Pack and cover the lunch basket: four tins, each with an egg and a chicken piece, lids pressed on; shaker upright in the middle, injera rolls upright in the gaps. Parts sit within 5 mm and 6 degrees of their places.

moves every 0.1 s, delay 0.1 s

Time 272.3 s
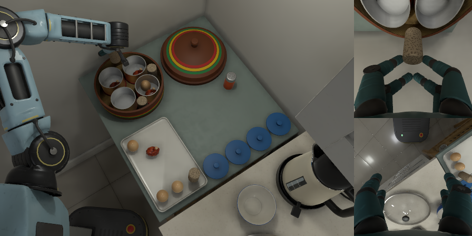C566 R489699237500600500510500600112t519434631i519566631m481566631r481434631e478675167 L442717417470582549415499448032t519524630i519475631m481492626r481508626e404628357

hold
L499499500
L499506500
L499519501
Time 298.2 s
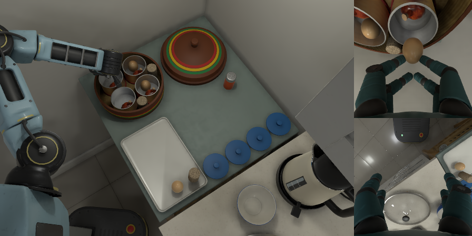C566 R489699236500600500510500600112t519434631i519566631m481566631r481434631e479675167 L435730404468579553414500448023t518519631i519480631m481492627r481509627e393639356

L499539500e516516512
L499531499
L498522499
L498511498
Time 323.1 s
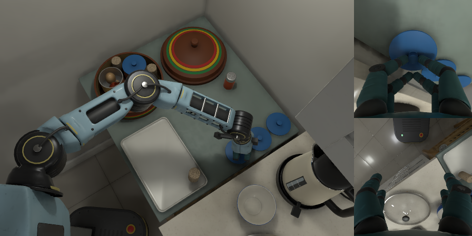C566 R489699237500600500510500600112t519434631i519566631m481566631r481434631e479675167 L560750326525597493527500596015t518516631i519484631m481493629r481507629e475670343

L463444516t500492496i500512495m500505497r500495497
L443458525t500490496i500515494m500507496r500494496
L427476532500500501500t500490496i500517493m500508496r500492496
L421488535t500489496i500519492m500510495r500490495
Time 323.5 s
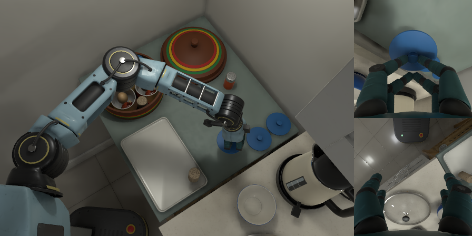C566 R489699236500600500510500600112t519434631i519566631m481566631r481434631e479675167 L547733332526596493527500596015t518515630i519484631m481494628r481506628e464661354

L419495535500499501500t500487495i500521490m500511494r500489494
L419498535
L418499535i500520491r500489495
L418499536e418494503
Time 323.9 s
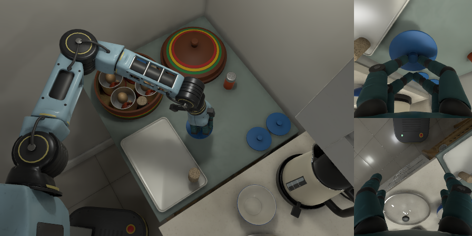C566 R489699237500600500510500600112t519434631i519566631m481566631r481434631e478675167 L524732343526596494526499597014t518515630i519485631m481495628r481506627e438659365

L418499536e419495495
L419499536499499502500e420495486
L419500535e423494478
L418500536e427493471
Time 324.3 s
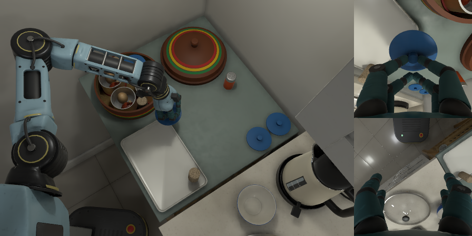C566 R489699237500600500510500600112t519434631i519566631m481566631r481434631e479675167 L494731357526596494525500597014t518515630i519485631m481495628r481506628e410657365

L418500536500499501500e434491466
L420499535e442492463
L429500531e454488466
L441500525e469484473
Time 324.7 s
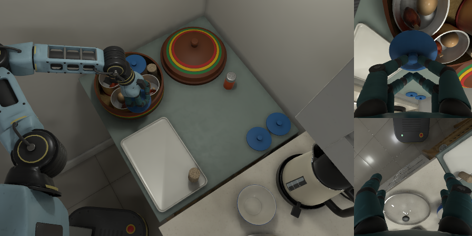C566 R489699237500600500510500600112t519434631i519566631m481566631r481434631e478675167 L471732368526596493524500597014t518515630i519485631m481495628r481506628e386654354

L462499516e484485484
L481499508t500492498i500514495m500505498r500495498e495490494
Lt500495499i500509497m500500501r500501500
Lr500500499
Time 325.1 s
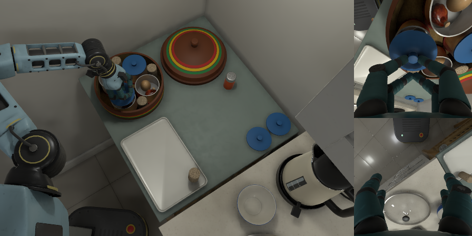C566 R489699237500600500510500600112t519434631i519566631m481566631r481434631e479675167 L456732375525597493524500597015t518515631i519485631m481494628r481506628e378650347

Lm500501499r500499499
hold
L499503499
L499512499e506494505
L499517499e511490508
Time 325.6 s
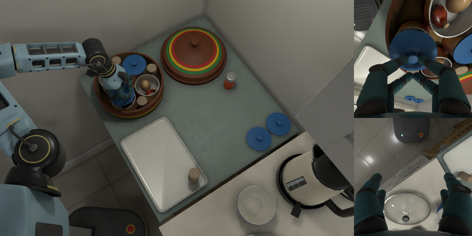C566 R489699237500600500510500600112t519434631i519566631m481566631r481434631e478675167 L456732375525597494524500597015t518516631i519484631m481493628r481507628e378650348

L499516499e511489508
L499512498t500492497i500511496m500503499r500497499e510492507
L499509499t500491497i500513495m500505498r500495498e509492506
L498507499t500494498i500509497m500501500r500499500
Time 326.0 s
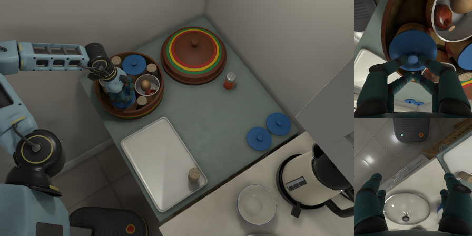C566 R489699237500600500510500600112t519434631i519566631m481566631r481434631e479675167 L456737375525597493524500597015t518516631i519484631m481493628r481507628e381647350

L498504499
Lt500493498i500511496m500503499r500497499
Lt500491497i500513495m500506497r500495498
Lt500490496i500515494m500508496r500493497
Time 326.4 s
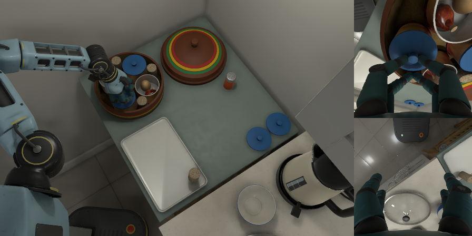C566 R489699236500600500510500600112t519434631i519566631m481566631r481434631e479675167 L456739375525597494524500597015t518516631i519485631m481493628r481507628e383645351

Lt500489496i500517493m500509496r500491496
Lt500487495i500519492m500510495r500489495
Lt500490496i500515494m500508496r500491496
L499502499t500497499i500505499m500503499r500497499
L499500499t500501500i500499500m500499500r500502500
L499499499t500503500i500496500m500497500r500504500
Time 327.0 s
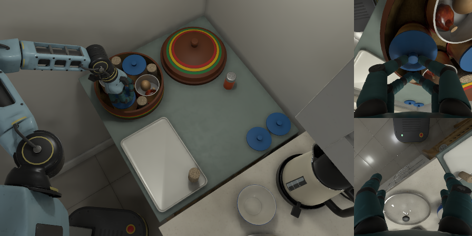C566 R489699236500600500510500600112t519434631i519566631m481566631r481434631e479675167 L456739375525597494524500597015t518516630i519485630m481494628r481506628e383645351

L499497500t500505500i500494500m500495500r500505500
L500493499t500507500i500492500m500489501r500511501
L503488497m500488502r500511502
L517479493500499499500t500502500i500498500m500490502r500509502
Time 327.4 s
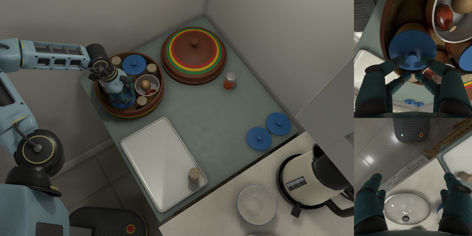C566 R489699237500600500510500600112t519434631i519566631m481566631r481434631e479675167 L456738375525597494524500597028t518522630i519478631m481486629r481514629e383645351

L534473488500498498500m500494502r500506502
L556478483500496497500m500496501e525501519
L572489478499494495500e540509528
L581500475499492493500e552516532
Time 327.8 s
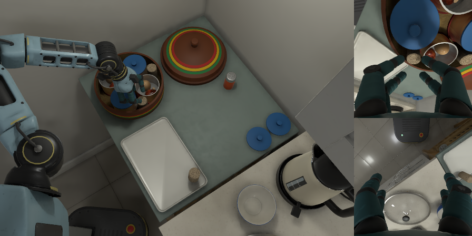C566 R489699236500600500510500600112t519434631i519566631m481566631r481434631e478675167 L468730371527596494521500598030t518523630i519477630m481479631r481521631e386643353

L585506474499490492500r500501500e558516530
L585508473499489491500e564520526
L584509472499488491500e566522520
L584509472500487490500
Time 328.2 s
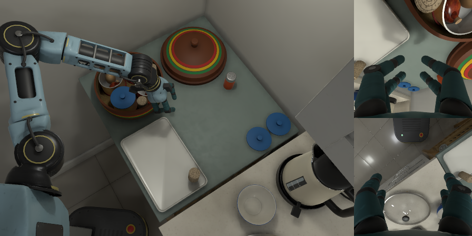C566 R489699237500600500510500600112t519434631i519566631m481566631r481434631e478675167 L497732363534594496510500599030t518523630i519477630m481478631r481522631e405648363

L584510473500487490500
L585510473500487489500
L585510473501487489500
L585510473501488490500e574524486
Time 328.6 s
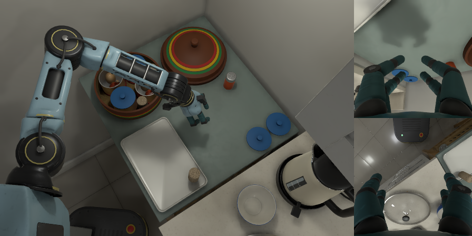C566 R489699237500600500510500600112t519434631i519566631m481566631r481434631e479675167 L526736354544590502495501600030t518523630i519477630m481478631r481523631e429656367

L584509473502488490500
L585509473502489491500
L583509474503490492500
L574507477502492493500
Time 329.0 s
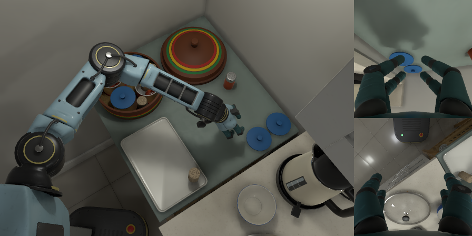C566 R489699237500600500510500600112t519434631i519566631m481566631r481434631e478675167 L551739346551586508484501599030t518523630i519477630m481478631r481523631e454665360

L559506481502494495500
L537503488502496496500
L517500494
hold
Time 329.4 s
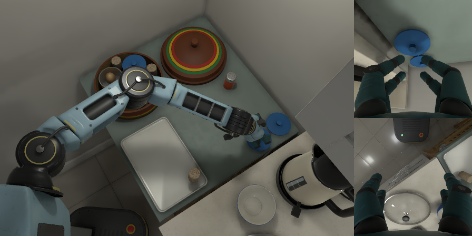C566 R489699236500600500510500600112t519434631i519566631m481566631r481434631e479675167 L574742339555583513476500597030t518523630i519477630m481478631r481523631e472671346

hold
hold
hold
hold
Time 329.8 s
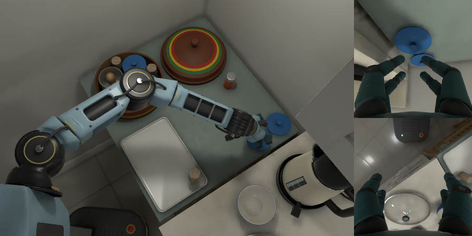C566 R489699237500600500510500600112t519434631i519566631m481566631r481434631e479675167 L575742339555582514475500597030t518523630i519477630m481478631r481523631e473672345

L507514502
L514527504
L515532503
L509527501
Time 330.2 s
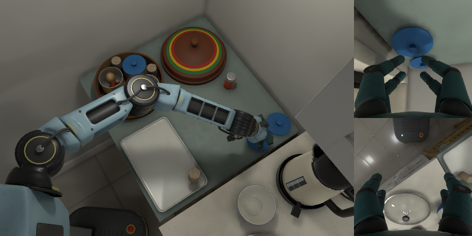C566 R489699237500600500510500600112t519434631i519566631m481566631r481434631e479675167 L578747340555582514476500597030t518523630i519477630m481478631r481523631e475674342

L503516500
hold
L498501499
hold
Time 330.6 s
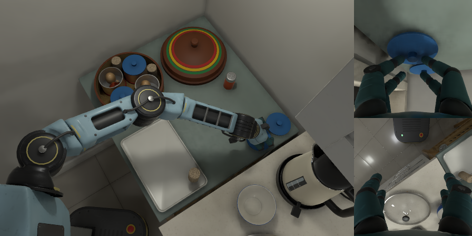C566 R489699237500600500510500600112t519434631i519566631m481566631r481434631e479675167 L580753341555582514476500597030t518523630i519477630m481478631r481523631e478678336

hold
Li500500501
Lt500489501i500510501m500511500r500489500
L498500499i500511500
L498500499t500495500i500506500m500505500r500495500
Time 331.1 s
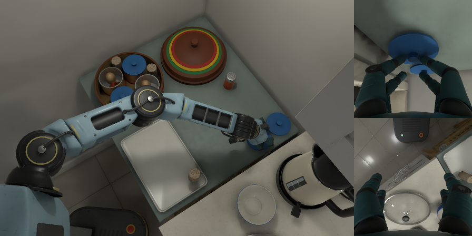C566 R489699236500600500510500600112t519434631i519566631m481566631r481434631e479675167 L580753340556582514476500597026t518521631i519479631m481479631r481521631e478678336

Lt501497497i500507497m500505497r500494497
Lt501492495i500514493m500511494r500488494
Lt500488494i500519491m500516492r500484492
Li500517492r500488494
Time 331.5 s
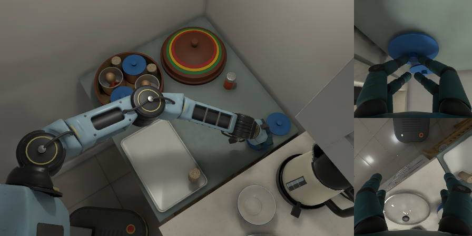C566 R489699237500600500510500600112t519434631i519566631m481566631r481434631e479675167 L580753340556582514475500597015t519516630i519485630m481492627r481507628e478678336

Lt500487496i500519493m500510496r500490496
L498498499t500489496i500516494m500508497r500493497
L499489499t500487496i500519493m500509496r500491496
L498476499500501500500
